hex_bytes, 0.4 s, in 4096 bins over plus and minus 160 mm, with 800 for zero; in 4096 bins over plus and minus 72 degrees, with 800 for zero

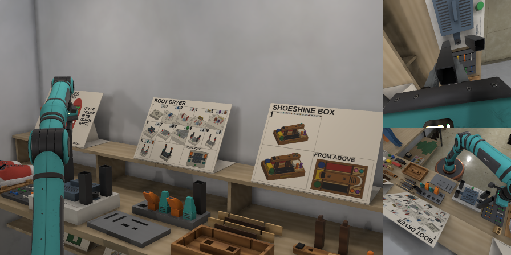R -552 401 1817, -1 100 0, -56 -1 -83, 33. Camera 1461, 0 19 98, 100 0 0

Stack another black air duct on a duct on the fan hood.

7FF7FE8197F37FD800C9E
